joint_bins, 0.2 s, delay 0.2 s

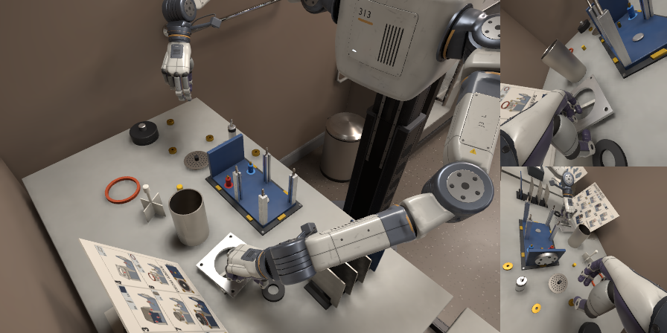R joints 8 91 -12 113 104 -51 -24, 459 -378 1098, 0 0 -100, 75 66 0, 28, tips 15 25 124, 23 69 125, 6 68 125, -10 41 66, -21 39 59. L joints 63 22 -76 53 104 -52 -67, 658 85 900, 9 -4 -100, -18 98 -6, 20, tips 17 -23 106, 17 -72 108, 6 -43 74, -10 -40 66, -22 -39 59. Torso joints 808. Base. Camera 907 404 1678, -46 -53 -71, -73 68 -3

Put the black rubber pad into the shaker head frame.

128 129 128 128 129 129 128 76 128 128 128 128 128 128 128 128 128 128 128 128 128 128 128 128 128 128 129 128 128 129 53 128 128 128 128 128 128 128 128 128 128 128 128 128 128 128 128 128 128 128
